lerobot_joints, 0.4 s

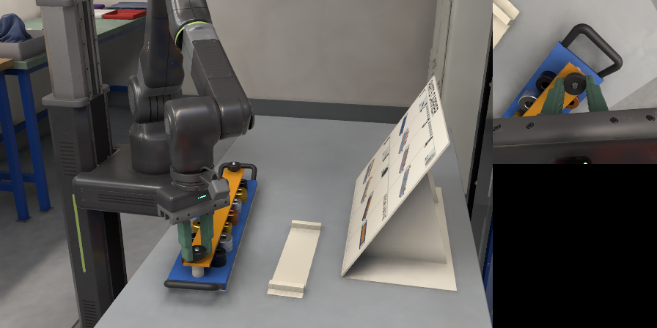R joints 55 46 72 0 62 163, 333 -508 72, 0 0 -100, -63 -78 0, 28. Torso joints 416. Base. Camera 629 -1321 584, -23 89 -38, 97 24 -1
{"j1.pos": 55.2, "j2.pos": 46.2, "j3.pos": 71.8, "j4.pos": 0.1, "j5.pos": 61.6, "j6.pos": 163.4, "grip.pos": 25, "t1.pos": 415.8, "forward.pos": 0.0, "left.pos": 0.0, "turn_left.pos": 0.0}

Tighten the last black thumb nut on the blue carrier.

{"j1.pos": 55.2, "j2.pos": 46.2, "j3.pos": 71.8, "j4.pos": 0.0, "j5.pos": 61.7, "j6.pos": 163.4, "grip.pos": 39, "t1.pos": 415.8, "forward.pos": 0.0, "left.pos": 0.0, "turn_left.pos": 0.0}
